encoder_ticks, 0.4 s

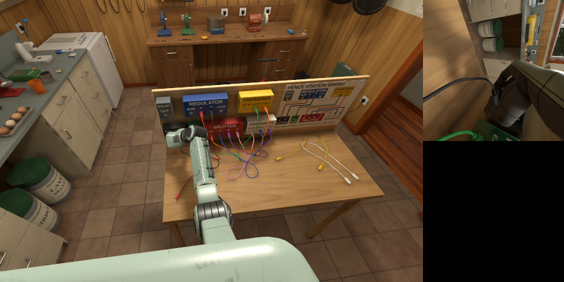R joints -93 37 62 32 -61 -112, -47 764 99, 12 71 -70, -99 0 -17, 0, tips 23 41 128, 26 67 130, 8 54 76, -14 52 67. Torso joints 729. Base. Head 83 48. Camera 40 77 847, 8 66 -74, 99 -12 0
986,2467,2749,2412,1358,773,0,23,41,128,26,67,130,8,54,76,-14,52,67,729,0,0,2048,2994,2595

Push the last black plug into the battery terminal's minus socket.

985,2463,2763,2409,1351,779,2,23,39,128,25,68,130,8,54,76,-13,52,67,729,0,0,2048,2994,2595
